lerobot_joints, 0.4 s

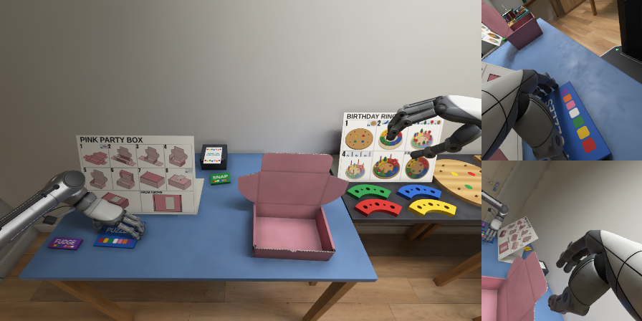R joints 94 116 -108 119 -9 37 93, 486 -352 1218, 27 39 -88, 50 72 47, 48, tips 13 19 134, 25 83 135, 7 83 135, -11 84 131. L joints 20 59 -24 89 98 -84 -77, 502 428 809, -9 2 -100, 7 100 1, 104, tips 7 24 127, 25 -127 126, 7 -128 125, -11 -128 123. Torso joints 772. Base. Head 0 41. Camera 138 -1 1478, 75 0 -66, 0 -100 0
{"right_j1.pos": 94.0, "right_j2.pos": 116.3, "right_j3.pos": -108.2, "right_j4.pos": 118.8, "right_j5.pos": -8.7, "right_j6.pos": 36.7, "right_j7.pos": 93.1, "right_grip.pos": 46, "right_thumb_x.pos": 13.4, "right_thumb_y.pos": 18.9, "right_thumb_z.pos": 133.9, "right_index_x.pos": 24.8, "right_index_y.pos": 83.0, "right_index_z.pos": 135.4, "right_middle_x.pos": 6.8, "right_middle_y.pos": 83.0, "right_middle_z.pos": 135.3, "right_ring_x.pos": -10.9, "right_ring_y.pos": 84.3, "right_ring_z.pos": 131.0, "left_j1.pos": 19.9, "left_j2.pos": 59.1, "left_j3.pos": -23.9, "left_j4.pos": 89.5, "left_j5.pos": 98.5, "left_j6.pos": -84.1, "left_j7.pos": -77.5, "left_grip.pos": 100, "left_thumb_x.pos": 7.2, "left_thumb_y.pos": 23.6, "left_thumb_z.pos": 126.5, "left_index_x.pos": 25.2, "left_index_y.pos": -127.2, "left_index_z.pos": 125.6, "left_middle_x.pos": 6.8, "left_middle_y.pos": -128.4, "left_middle_z.pos": 125.1, "left_ring_x.pos": -11.1, "left_ring_y.pos": -127.7, "left_ring_z.pos": 122.9, "t1.pos": 771.8, "forward.pos": 0.0, "left.pos": 0.0, "turn_left.pos": 0.0, "pan.pos": -0.1, "tilt.pos": 41.3}

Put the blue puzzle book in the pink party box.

{"right_j1.pos": 94.0, "right_j2.pos": 116.2, "right_j3.pos": -108.2, "right_j4.pos": 118.8, "right_j5.pos": -8.7, "right_j6.pos": 36.7, "right_j7.pos": 93.2, "right_grip.pos": 46, "right_thumb_x.pos": 13.7, "right_thumb_y.pos": 19.0, "right_thumb_z.pos": 134.1, "right_index_x.pos": 24.8, "right_index_y.pos": 83.3, "right_index_z.pos": 135.4, "right_middle_x.pos": 6.8, "right_middle_y.pos": 82.9, "right_middle_z.pos": 135.3, "right_ring_x.pos": -10.9, "right_ring_y.pos": 84.4, "right_ring_z.pos": 131.0, "left_j1.pos": 20.0, "left_j2.pos": 58.7, "left_j3.pos": -24.2, "left_j4.pos": 89.0, "left_j5.pos": 98.1, "left_j6.pos": -84.0, "left_j7.pos": -77.8, "left_grip.pos": 100, "left_thumb_x.pos": 6.2, "left_thumb_y.pos": 16.5, "left_thumb_z.pos": 128.9, "left_index_x.pos": 25.2, "left_index_y.pos": -122.9, "left_index_z.pos": 127.5, "left_middle_x.pos": 6.8, "left_middle_y.pos": -126.4, "left_middle_z.pos": 125.6, "left_ring_x.pos": -11.1, "left_ring_y.pos": -126.8, "left_ring_z.pos": 122.9, "t1.pos": 771.6, "forward.pos": 0.1, "left.pos": 0.2, "turn_left.pos": 0.0, "pan.pos": 0.0, "tilt.pos": 41.3}
